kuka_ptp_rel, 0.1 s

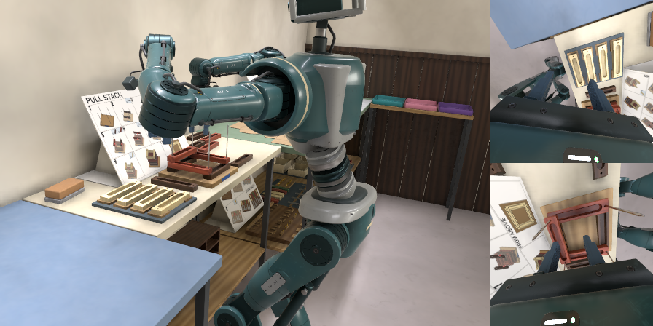R joints 98 22 -97 96 -83 85 -25, 447 -47 147, 0 0 -100, -99 -14 0, 45. L joints 91 86 -69 134 106 -106 -62, 290 330 225, 0 0 -100, 93 -37 0, 66. Torso joints 364. Base. Camera -401 1114 493, 47 -83 -30, -86 -51 6

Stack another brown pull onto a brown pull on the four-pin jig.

R: PTP_REL {A1 -0.14, A2 2.55, A3 -0.41, A4 2.75, A5 -0.83, A6 -0.32, A7 0.22}
